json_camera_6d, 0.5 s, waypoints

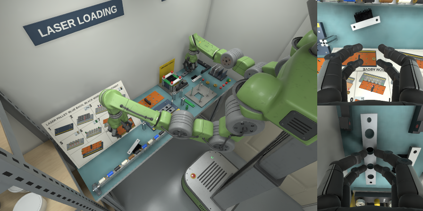R 247 -293 1336, 0 62 78, 72 55 -43, 12, tips 18 -12 145, 18 16 146, -18 16 146, -18 -15 146. L -192 132 863, 0 63 78, -74 52 -42, 30, tips 18 23 147, 18 -23 147, -18 -23 147, -18 23 147. Base. Camera 874, 0 -62 -78
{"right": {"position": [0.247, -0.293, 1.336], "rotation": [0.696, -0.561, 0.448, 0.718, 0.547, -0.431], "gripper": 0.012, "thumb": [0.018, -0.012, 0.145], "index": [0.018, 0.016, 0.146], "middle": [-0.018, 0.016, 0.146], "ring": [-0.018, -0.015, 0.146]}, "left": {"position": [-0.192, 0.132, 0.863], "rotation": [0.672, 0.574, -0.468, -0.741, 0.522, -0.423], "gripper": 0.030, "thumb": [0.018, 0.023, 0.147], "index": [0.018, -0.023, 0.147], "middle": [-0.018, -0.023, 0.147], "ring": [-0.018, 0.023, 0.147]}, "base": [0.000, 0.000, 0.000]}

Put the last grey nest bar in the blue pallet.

{"right": {"position": [0.237, -0.313, 1.262], "rotation": [0.736, -0.526, 0.427, 0.674, 0.633, -0.382], "gripper": 0.000, "thumb": [0.018, -0.002, 0.141], "index": [0.018, -0.001, 0.139], "middle": [-0.018, -0.002, 0.139], "ring": [-0.018, 0.002, 0.139]}, "left": {"position": [-0.192, 0.132, 0.862], "rotation": [0.670, 0.579, -0.465, -0.742, 0.518, -0.424], "gripper": 0.031, "thumb": [0.018, 0.023, 0.147], "index": [0.018, -0.023, 0.147], "middle": [-0.018, -0.023, 0.147], "ring": [-0.018, 0.023, 0.147]}, "base": [0.000, 0.001, 0.000]}
